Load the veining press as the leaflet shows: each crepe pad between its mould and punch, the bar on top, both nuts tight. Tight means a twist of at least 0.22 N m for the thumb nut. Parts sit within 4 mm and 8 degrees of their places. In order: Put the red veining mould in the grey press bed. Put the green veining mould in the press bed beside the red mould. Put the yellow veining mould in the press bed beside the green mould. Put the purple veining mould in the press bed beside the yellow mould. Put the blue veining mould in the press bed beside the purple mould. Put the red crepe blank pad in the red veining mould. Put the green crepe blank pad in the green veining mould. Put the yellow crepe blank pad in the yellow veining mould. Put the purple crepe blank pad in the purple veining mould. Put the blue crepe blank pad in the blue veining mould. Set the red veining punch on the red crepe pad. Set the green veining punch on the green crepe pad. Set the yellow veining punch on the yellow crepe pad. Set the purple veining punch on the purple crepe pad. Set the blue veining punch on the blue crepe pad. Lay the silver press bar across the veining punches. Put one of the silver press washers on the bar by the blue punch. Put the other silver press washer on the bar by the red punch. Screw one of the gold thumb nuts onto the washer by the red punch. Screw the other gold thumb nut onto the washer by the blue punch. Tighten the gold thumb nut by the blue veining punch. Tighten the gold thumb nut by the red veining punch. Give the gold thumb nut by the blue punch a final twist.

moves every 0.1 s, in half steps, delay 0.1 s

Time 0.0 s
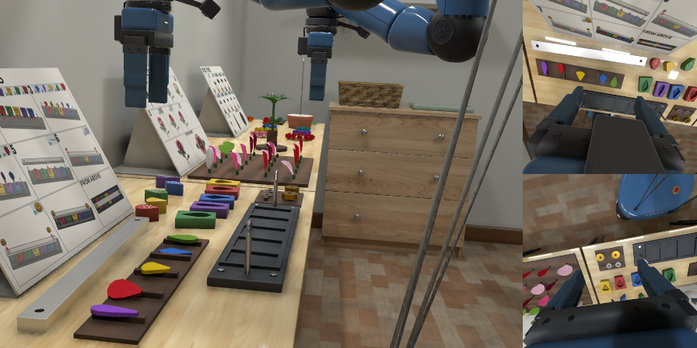C511 R534519561500600500488500401094e586485505 L463518468500600500512500599094e530473426

hold
R500504500 L500504500
R500514500e500516500 L500514500e500516500
R500530500e500534500 L500530500e500534500
R500542500e500542500 L500542500e500542500
R500550500e502540498 L500550500e502542500
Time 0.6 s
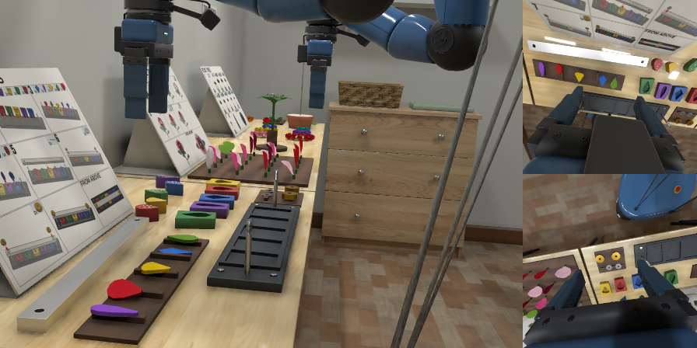C511 R534525561500600500488500401094e586490505 L463525468500600500512500599094e530479426

R500550500e502540498 L500550500e502540500
R500542500e500540500 L500542500e500540500
R500538500e500540500 L500538500e500540500
R500536500e500540500 L502536500e500540500
R500536500e500540500 L502536500e500540500
